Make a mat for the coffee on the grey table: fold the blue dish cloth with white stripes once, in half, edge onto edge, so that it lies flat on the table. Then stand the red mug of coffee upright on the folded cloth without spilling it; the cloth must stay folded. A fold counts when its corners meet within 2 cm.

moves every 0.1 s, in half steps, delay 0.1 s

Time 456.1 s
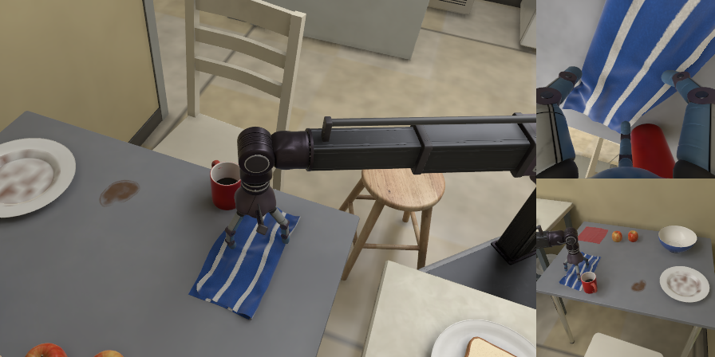C548 R501717408502600499407502536118t500426647i555531646m445532647e525656410

R500462500e502466500
R500444500e500450500
R500430500e500442500
R500426500e500438500
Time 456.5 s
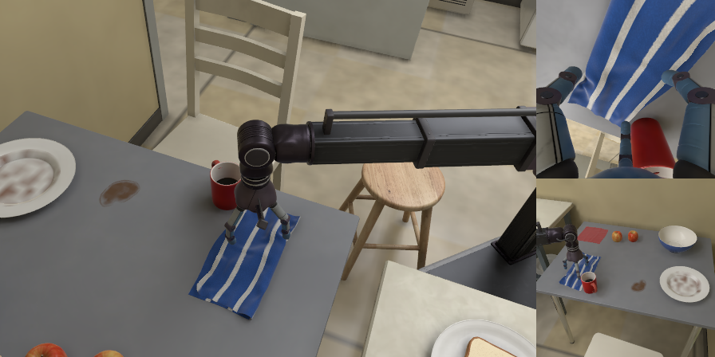C548 R501711408502600499407502536118t500426647i555531647m445532647e525649410

R500424500e500438500
R500424500e500438500
R500426500e502438500
R500436500e502438500
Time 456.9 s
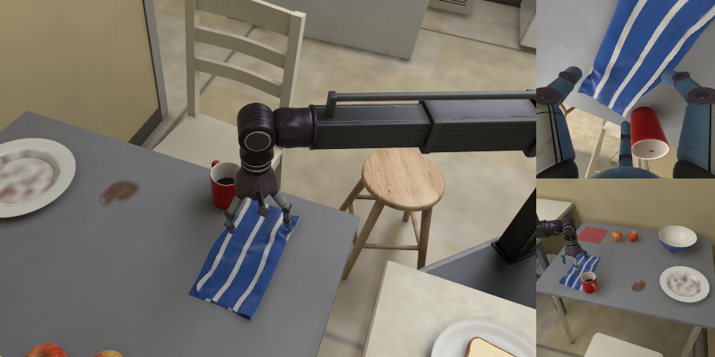C548 R501702408502600499407503536118t500426647i555531647m445532647e525642410

R500452500e502452500
hold
hold
hold
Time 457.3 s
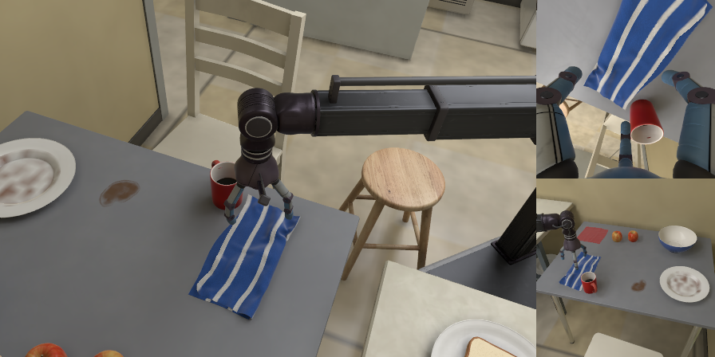C548 R501695408502600499407502536118t500426647i555531647m445532647e525633410

hold
R488500518500506502500t500508500i499500500
R477500540500514502500t500510500
R459500570500524502500
R446500592502532502500t500502500i497499500m502499500
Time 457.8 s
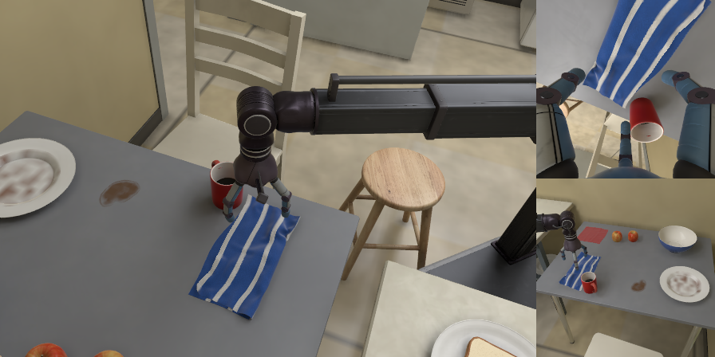C548 R500695410502600499408502539113t500433647i555531646m445532647e524633412

R436500608502538502500t500506501i490494501m509495501
R435500614502540502500t500501500i499500500m500500499
R443500601500536502500t500501500i503502500
R455500581500530502500m496502499
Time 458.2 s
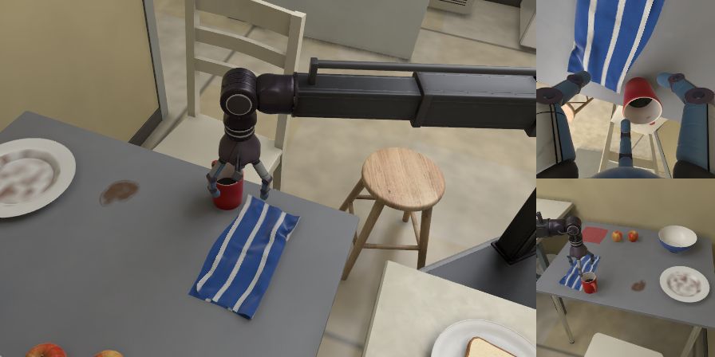C548 R491695425501600500416501555101t500438647i549528647m450529647e515633425

R471500551m498501500
R485500526
hold
hold
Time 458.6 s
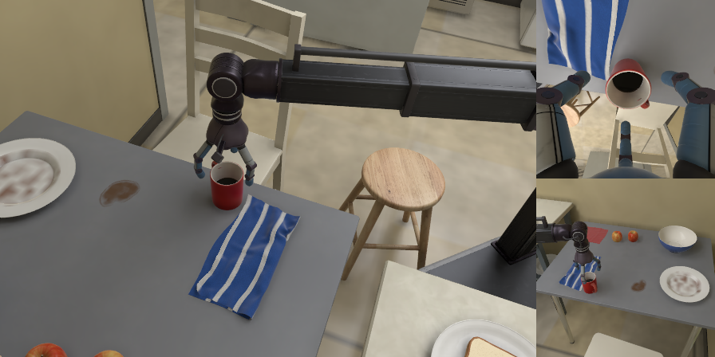C548 R485695436500600500424500565109t500437647i554532647m446531646e510633434

hold
hold
R500506500
R500518500e500520500
R500538500e500536500
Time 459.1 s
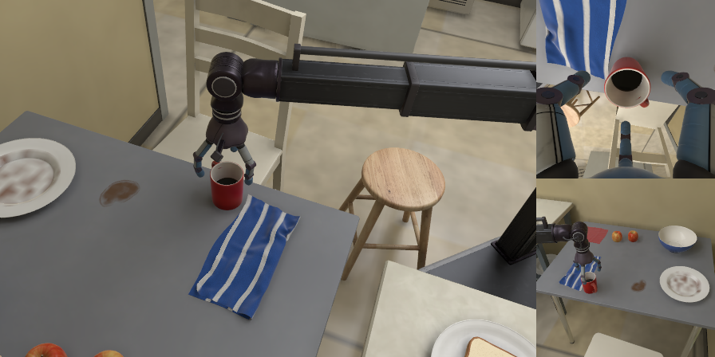C548 R485695436500600500424500565110t500437647i554532647m445531647e510633435

R500552500e500550500
R500560500e500558500
R500554500e500554500
R500538500e500538500
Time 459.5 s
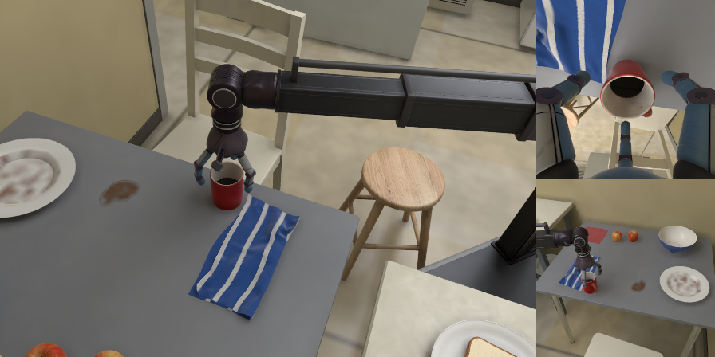C548 R485703436500600500424500565110t500437647i554532647m445531647e510640435

hold
hold
hold
hold
Rt500505500i497498500m503498500
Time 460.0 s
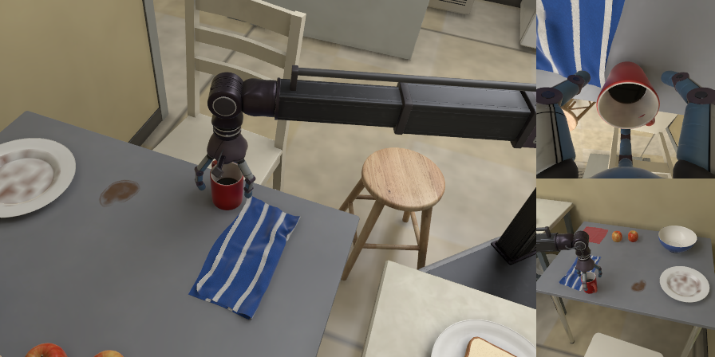C548 R485706436500600500424500565110t500437647i554532647m445531647e510645435

Rt500511500i492495500m508495500
Rt500512500i490494500m510494500
Ri490494500m511494500
Ri490494500m511494500
Rt500503500i490494500m511494500
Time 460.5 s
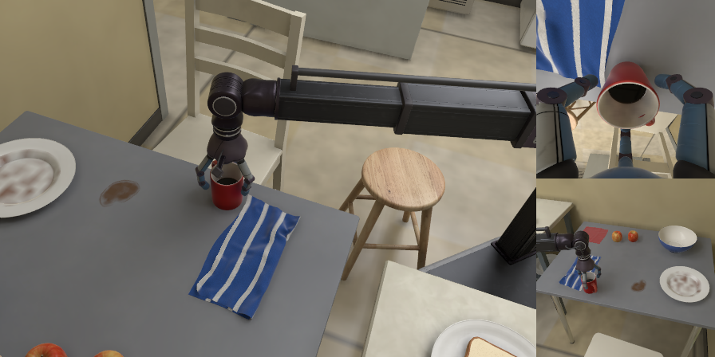C548 R485706436500600500424500565085t500449647i544525647m456525647e510645435

Rt500504500i490494500m510494500
Rt500508500i501500500m499500500
Rt500512500
Rt500512500
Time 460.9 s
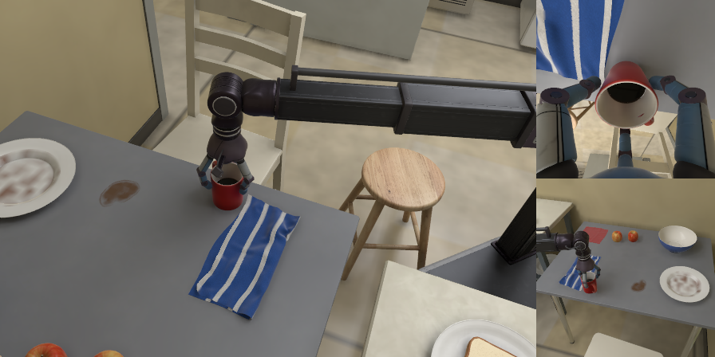C548 R485706436500600500424500565075t500455647i541522647m460522647e510645435

Rt500503499i492496499m508496499
Rt500506497i481490496m519489496
Rt500512496i473485493m528484492
Rt500515496i473487493
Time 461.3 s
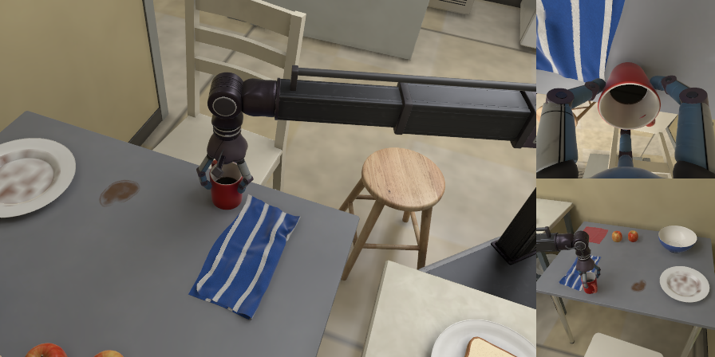C548 R485706436500600500424500565073t500459647i541522647m460522647e510645435

Rt500516496i474489493m527488492
Ri474490493
hold
Ri474490493m526488493
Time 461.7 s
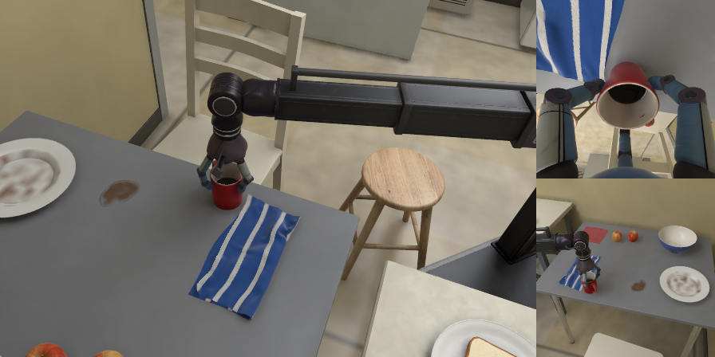C548 R485706436500600500424500565071t500459646i540521647m460521647e510645435

hold
hold
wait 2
Ri473491493m526489493
hold
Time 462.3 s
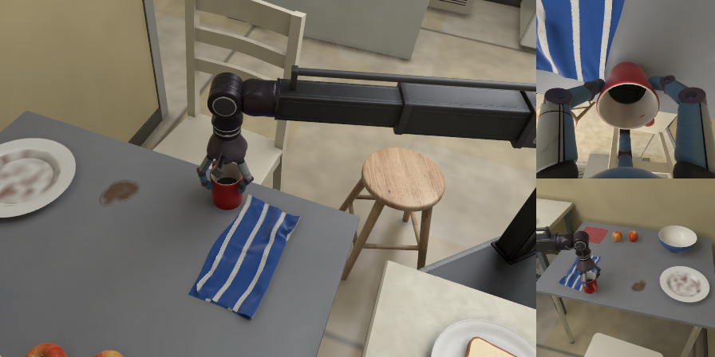C548 R485706436500600500424500565071t500459646i540521647m460521647e510645435

hold
hold
R500496500
R500486500e500486500
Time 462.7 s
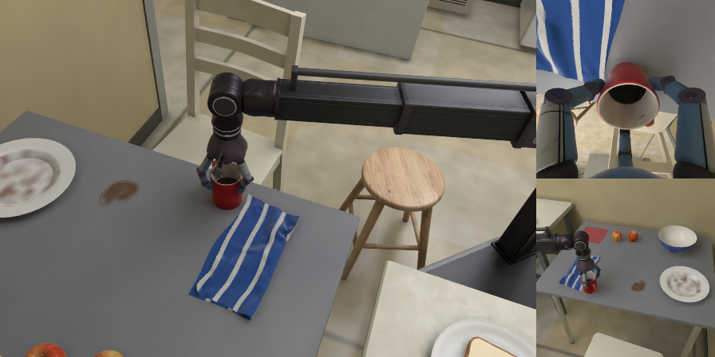C548 R485706436500600500424500565071t500459646i539522647m460521647e510645435

R500470500i474491493m527490492e500470500
R500456500e500458500
R500450500e500454498
R500460500e500462498
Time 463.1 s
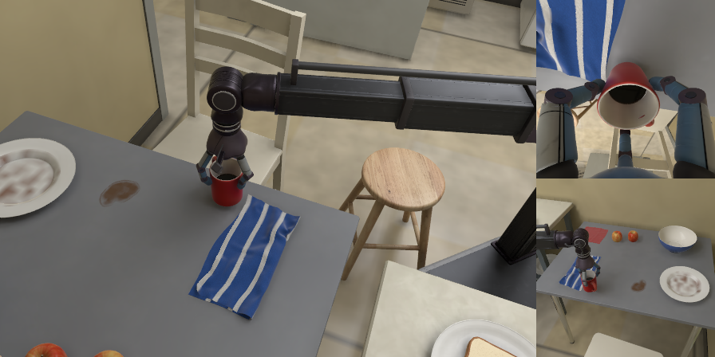C548 R485701436500600500424500565071t500460646i539522647m460522647e510639435

Re500478498
Rt500514497i474492493m528490493
hold
hold
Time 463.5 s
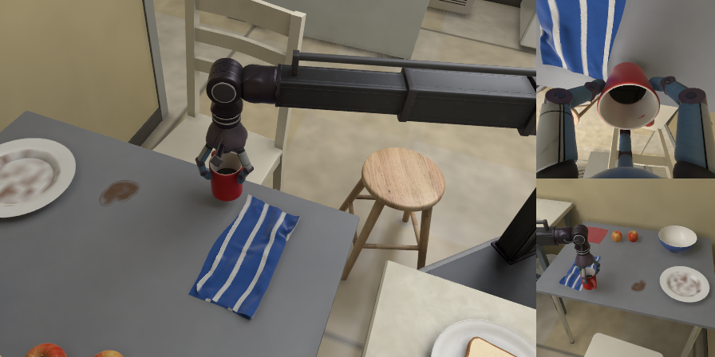C548 R485698436500600500424500565071t500460646i539523647m460522647e510636435

R501498490500504500500
R499498476500508500500
R498498458500514500500
R498500442500518500500
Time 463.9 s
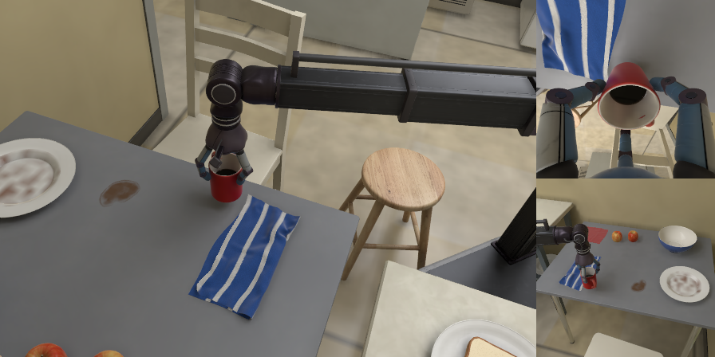C548 R484698433500600500427500568071t500461646i539523647m460523647e510636432

R496500424500522500500
R495500408500526500500
R494498400500530500500t500512497i473491493m529490492
R494498396500532500500
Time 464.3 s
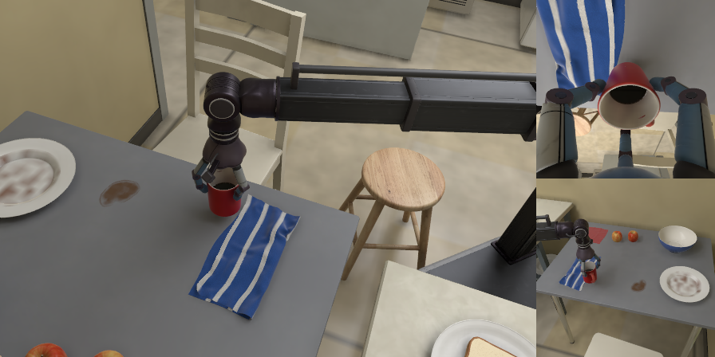C548 R484698422500600500435500576071t500461646i539523647m460523647e509636424

R493498394500534500500
R493500394500534500500
R493500394500532500500
R493500394500532502500
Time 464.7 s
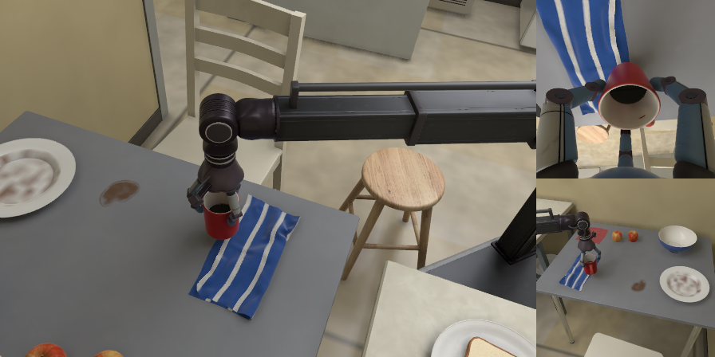C548 R483698406500600500450500586071t500461646i539523647m460523647e508636410

R493498394500532502500
R494498396500532500500
R495498404500530500500
R494500416500526500500
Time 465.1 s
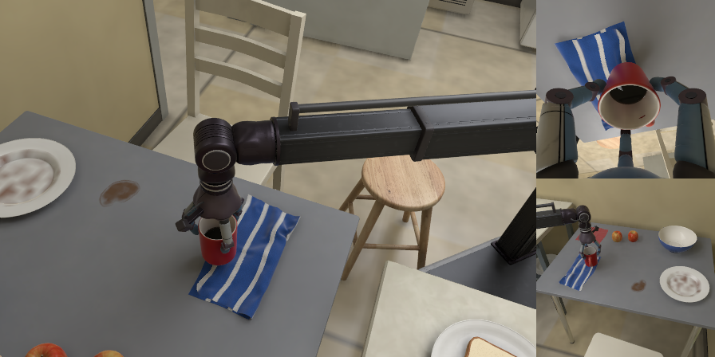C548 R482698387500600500467500595071t500461646i539523647m460523647e506636391

R497500434500520500500
R497500452500514500500
R500500470500510500500
R500498484t500511497i473492493m529491492
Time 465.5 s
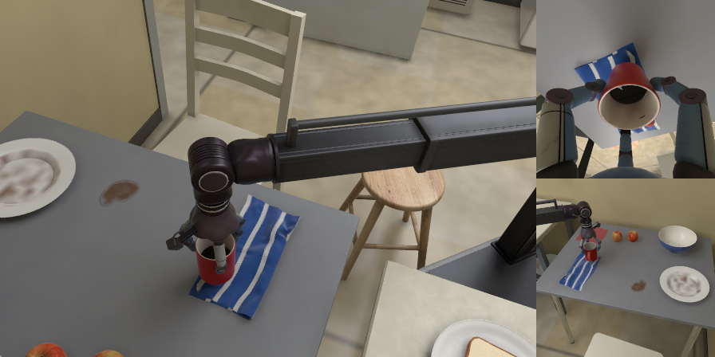C548 R481698379500600500476500597071t500461646i539523647m460523647e506636384

hold
hold
hold
R500500500
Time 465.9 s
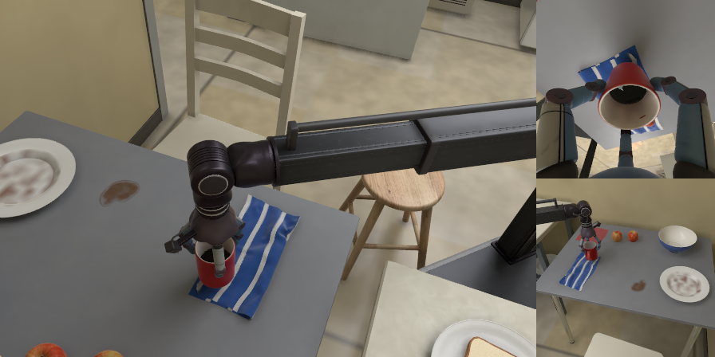C548 R481698377500600500478500598071t500461646i539523647m460524647e506636382

hold
R500504500e500508500
R500518500t500510498i472493493m529491492e500520500
R500532500e500536500
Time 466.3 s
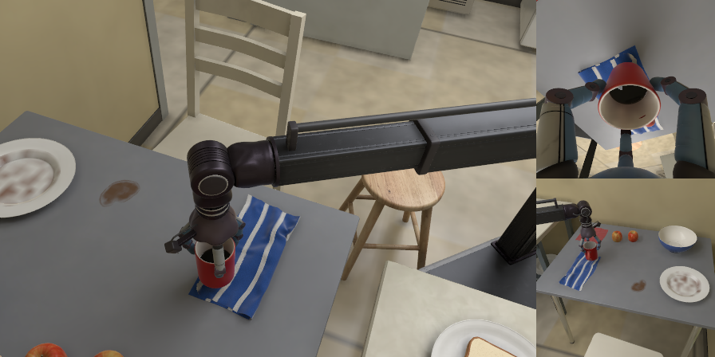C548 R481698377500600500478500598071t500461646i539523647m460524647e506636382

R500542500e500546500
R500538500e500542500
Re500528500
hold
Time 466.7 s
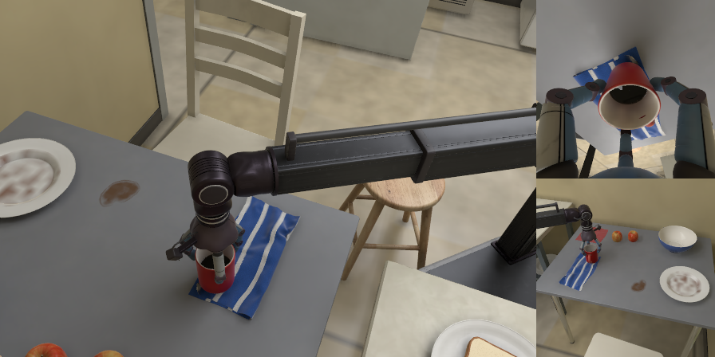C548 R481705377500600500478500598071t500461646i539524647m460524647e506643382

hold
hold
R497500494
R492500489
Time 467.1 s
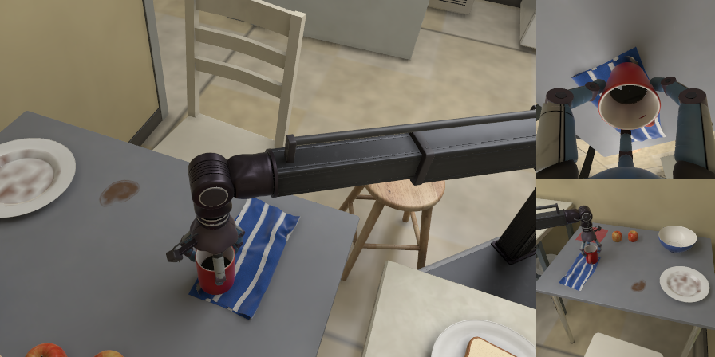C548 R481705377500600500478500598071t500461646i539524647m460524647e506643382

R488500484t499509498m530492492
R486500484
R490500487
hold
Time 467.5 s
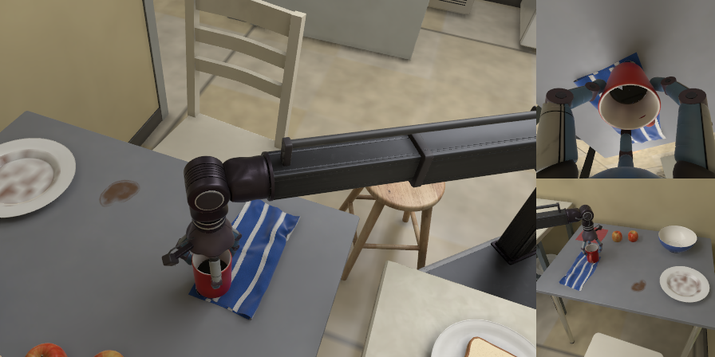C548 R479705375500600500478500598071t500461646i539524647m460524647e504643381

hold
hold
hold
R496500503
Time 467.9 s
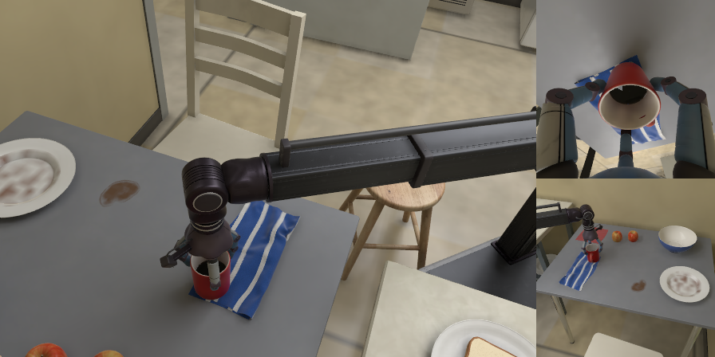C548 R479705375500600500478500598071t500461646i539524647m460524647e503643380

R492500503t499508498
hold
R496500503
hold
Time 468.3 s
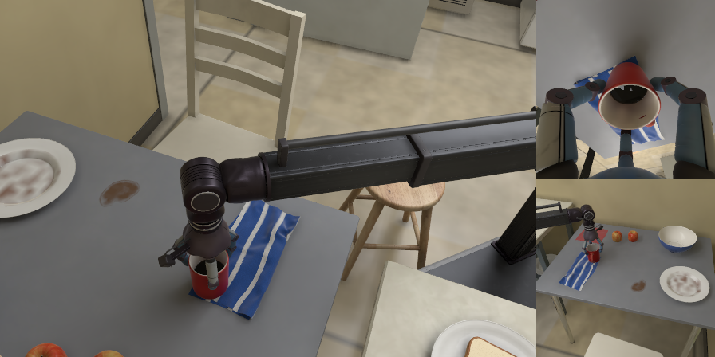C548 R478705375500600500478500598071t500461646i539524647m460524647e502643380

hold
Rm530492491
R500502500t499508498
R500504500t499508498
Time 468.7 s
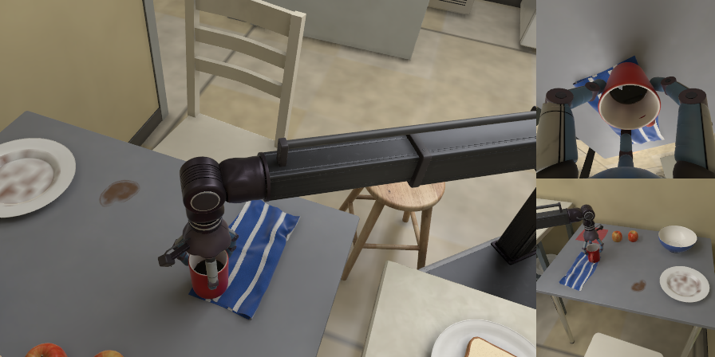C548 R478705375500600500478500598071t500461646i539524647m460524647e502643380

R500506500t499508498
R500508500t499508498e500512500
R500510500t499508498e500512500
R500510500t499508498e500514500
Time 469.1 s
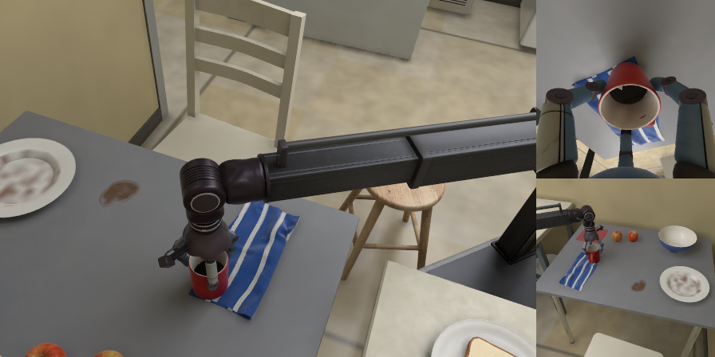C548 R478706375500600500478500598071t500461646i539524647m460524647e502644380

R500496500e500498500
Re500494500
Rt499508499
R500496500t499508499
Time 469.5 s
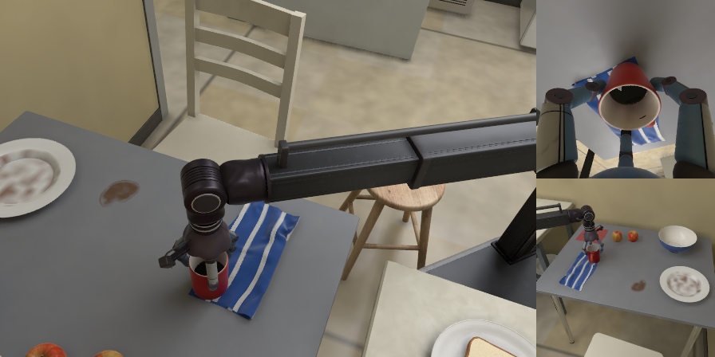C548 R478706375500600500478500598071t500461646i539524646m461524646e502644380

hold
Rt499508498
Rt499508498
R500490500t499508498
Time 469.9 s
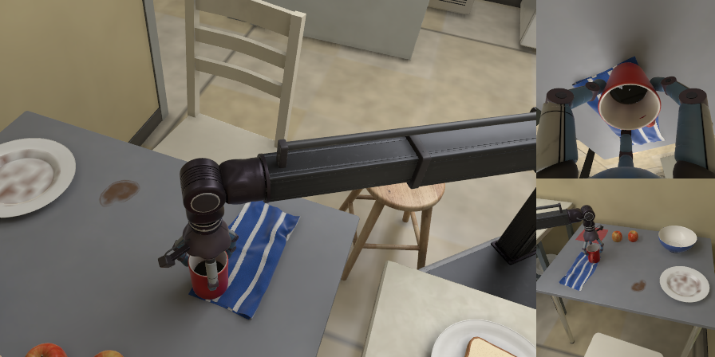C548 R478706375500600500478500598071t500461646i539524647m461524646e502644380

R500478500t499508498e500480500
R500464500t499508498e500468500
R500460500t499508498e500464500
R500470500t499508498
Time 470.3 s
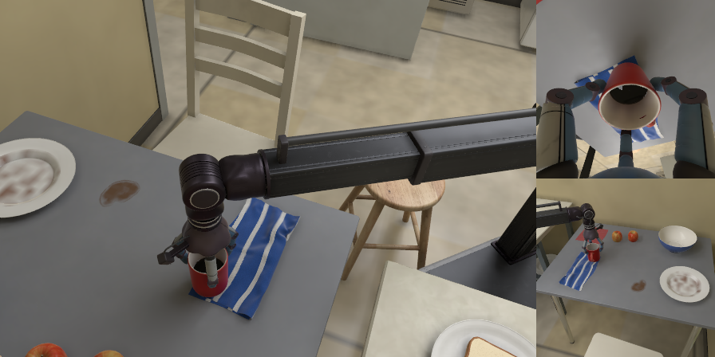C548 R478702375500600500478500598071t500461646i540524647m461524646e502642380

Rt499508498
Rt499508498
Rt499508498
Rt499508498
